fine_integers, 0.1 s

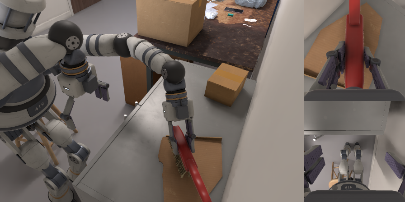R 405 -34 197, 0 0 -100, 0 -100 0, 120. L 664 64 79, 38 -42 -82, -74 -67 0, 35. Camera 769 -327 646, -35 64 -69, 88 47 -1
40468,-3417,19658,31414,-7,23,11996,66366,6398,7892,25471,-11305,7958,3518

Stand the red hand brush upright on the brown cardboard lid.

40462,-3417,19666,31412,-5,30,12000,66367,6394,7392,25458,-11299,7981,2569
